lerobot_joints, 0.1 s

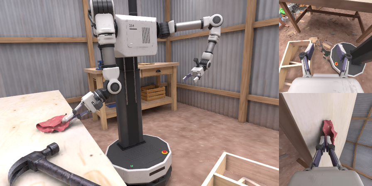R joints 97 17 94 79 61 87, 458 -545 804, -7 -86 -50, -4 -50 86, 2. L joints 105 51 119 58 -44 -11, 340 253 852, 15 -89 -43, -99 -17 0, 70. Torso joints 702. Camera 1146 -615 1035, -84 49 -22, 51 86 -6
{"right_j1.pos": 96.6, "right_j2.pos": 17.0, "right_j3.pos": 94.4, "right_j4.pos": 79.3, "right_j5.pos": 61.0, "right_j6.pos": 87.5, "right_grip.pos": 2, "left_j1.pos": 105.1, "left_j2.pos": 51.3, "left_j3.pos": 119.2, "left_j4.pos": 58.3, "left_j5.pos": -43.5, "left_j6.pos": -11.2, "left_grip.pos": 73, "t1.pos": 702.4}

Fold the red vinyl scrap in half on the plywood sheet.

{"right_j1.pos": 97.3, "right_j2.pos": 17.7, "right_j3.pos": 95.1, "right_j4.pos": 78.6, "right_j5.pos": 59.8, "right_j6.pos": 87.5, "right_grip.pos": 0, "left_j1.pos": 105.1, "left_j2.pos": 51.3, "left_j3.pos": 119.2, "left_j4.pos": 58.3, "left_j5.pos": -43.5, "left_j6.pos": -11.2, "left_grip.pos": 73, "t1.pos": 702.5}
